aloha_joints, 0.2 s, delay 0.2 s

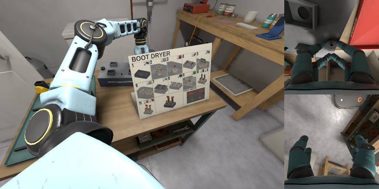R joints -11 131 25 120 -49 79 129, 381 -260 184, 0 0 -100, 0 100 0, 112, tips 19 -66 131, 19 66 131, -19 66 131, -19 -66 131. L joints -63 134 43 49 -47 92 -40, 532 430 98, -13 -22 -97, 84 -54 1, 21, tips 19 18 130, 19 -19 131, -19 -6 128, -19 5 129. Torso joints 574. Base. Head 42 48. Camera 111 53 472, 49 45 -74, 67 -74 0
[-1.103, 2.336, 0.748, 0.858, -0.813, 1.607, -0.693, 0.19, 0.019, 0.018, 0.130, 0.019, -0.019, 0.131, -0.019, -0.006, 0.128, -0.019, 0.005, 0.129, -0.185, 2.293, 0.444, 2.086, -0.861, 1.379, 2.251, 1.00, 0.019, -0.066, 0.131, 0.019, 0.066, 0.131, -0.019, 0.066, 0.131, -0.019, -0.066, 0.131, 0.574, 0.000, 0.000, 0.000, 0.734, 0.839]

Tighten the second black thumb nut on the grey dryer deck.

[-1.141, 2.397, 0.756, 0.787, -0.862, 1.683, -1.063, 0.06, 0.019, 0.008, 0.126, 0.017, 0.000, 0.123, -0.019, 0.007, 0.122, -0.019, -0.008, 0.122, -0.186, 2.293, 0.445, 2.086, -0.861, 1.379, 2.251, 1.00, 0.019, -0.066, 0.131, 0.019, 0.066, 0.131, -0.019, 0.066, 0.131, -0.019, -0.066, 0.131, 0.574, 0.000, 0.000, 0.000, 0.734, 0.839]
